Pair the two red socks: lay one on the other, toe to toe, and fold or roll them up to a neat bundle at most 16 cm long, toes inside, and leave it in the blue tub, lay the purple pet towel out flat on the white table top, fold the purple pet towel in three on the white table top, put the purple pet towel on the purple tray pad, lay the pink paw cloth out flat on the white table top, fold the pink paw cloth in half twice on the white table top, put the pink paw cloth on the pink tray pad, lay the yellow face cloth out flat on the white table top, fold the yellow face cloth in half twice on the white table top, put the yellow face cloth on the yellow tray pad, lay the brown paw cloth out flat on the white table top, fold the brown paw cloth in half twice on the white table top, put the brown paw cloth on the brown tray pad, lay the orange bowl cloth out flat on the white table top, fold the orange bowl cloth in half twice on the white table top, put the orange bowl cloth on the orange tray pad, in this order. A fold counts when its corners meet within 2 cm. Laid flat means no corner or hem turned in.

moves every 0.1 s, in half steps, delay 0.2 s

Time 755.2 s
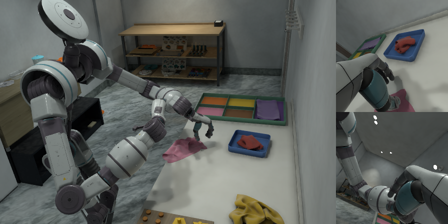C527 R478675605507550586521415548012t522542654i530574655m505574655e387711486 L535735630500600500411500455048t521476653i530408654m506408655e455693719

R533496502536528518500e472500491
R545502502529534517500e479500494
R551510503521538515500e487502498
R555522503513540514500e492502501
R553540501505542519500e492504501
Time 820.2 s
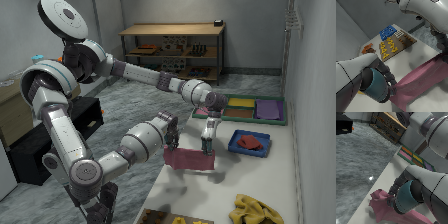C527 R491718579500600500527500596000t523553651i529572655m506567653e416671466 L536717567499600500528500596000t524448651i531429654m506430653e487668684

hold
hold
hold
hold
hold
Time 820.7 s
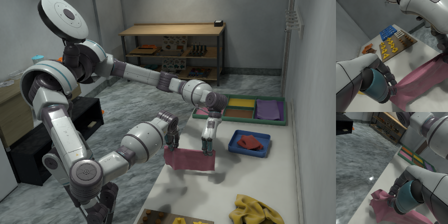C527 R491718579500600500527500596000t523553651i529572655m506567653e416671466 L536717566499600500528500596000t524448651i531429654m506430653e487668684

hold
hold
hold
R501504506 L501506506
R502510514 L504512511
R506518521 L506518521
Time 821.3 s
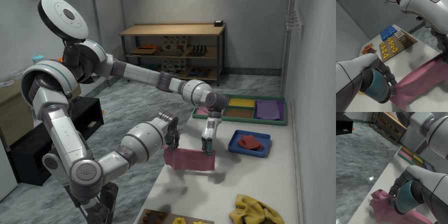C527 R491718579500600500527500596000t523553651i529572655m506567653e416671466 L536718567499600500528500596000t524448651i531429654m506430653e486668684

R511522527 L509520527
R511522530 L510522533
R510522537 L510524535
R510520537e525512524 L510522537
R509520539 L512520536
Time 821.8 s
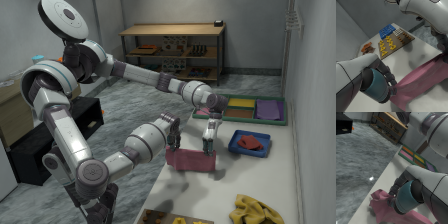C527 R493723587500600500527500596000t523553651i529572655m506567653e421676472 L538723574499600500528500596000t524448651i531429654m506430653e484670689

R510518537 L513518538
R510520537 L513520538
R510520537 L511522539
R509522537 L510522535e493500519
R510522535 L510524535
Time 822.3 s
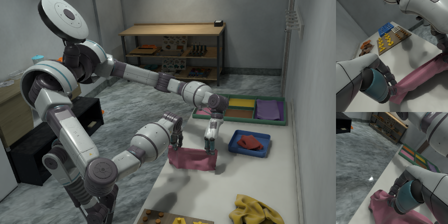C527 R496728597500600500527500596000t523553651i529572655m506567653e427680479 L541728584499600500528500596000t524448651i531429654m506430653e482672694

R510524535 L510524535
R508526535 L510526535
R508526535 L510524535
R510524535 L510524535
R510524535 L508526535
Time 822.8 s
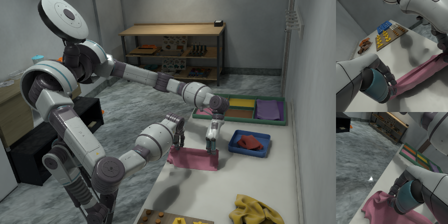C527 R499735606500600500527500596000t523553651i529572655m506567653e431684487 L544735593499600500528500596000t524448651i531429654m506430653e480674698

R510526535 L510526533
R510526535 L510526533
R510526535 L510526533
R510524535 L510524535
R508522535 L510522537e495498515
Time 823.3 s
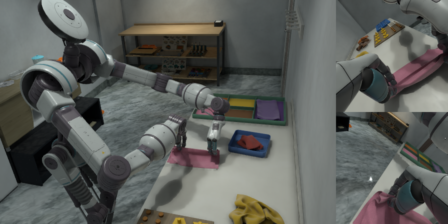C527 R501742615500600500527500596000t523553651i529572655m506567653e435688495 L546741602499600500528500596000t524448651i531429654m506430653e477676702

R508520535 L510520537
R508518535e517506529 L510518537
R510516533 L510516533
R509510527 L509512527
R506506521 L507508519
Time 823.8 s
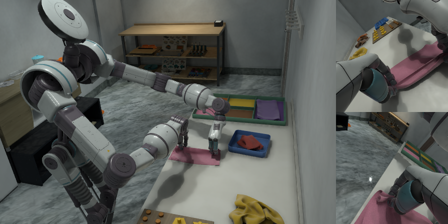C527 R504747624500600500527500596000t523553651i529572655m506567653e439691503 L549747612499600500528500596000t524448651i531429654m506430653e476676705

hold
R501502504 L501502504
hold
hold
R501500504 L501500504t501477490
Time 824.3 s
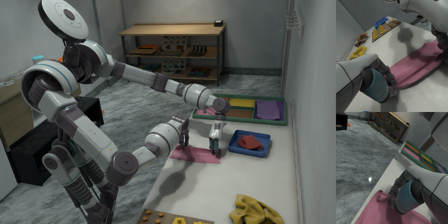C527 R505748627500600500527500596000t523553651i529572655m506567653e440692506 L550748614499600500528500596000t524448651i531429654m506430653e475676706

R502500510t501517493i500484494m500497498 L504500510t500484494i498515494m500505498
R504500513t499500500i500495498m500504501 L504500513t498501500i499503498m499498500
R504500513t498492502i501499500m500505502 L504500513t498508502i499499500m499497501
R504500511t498487502i500504500m500509502 L504500513t498514502i500494500m500493501
R504500513t499490502i500502500m500504501 L502500514t499512503i500496501m500497501
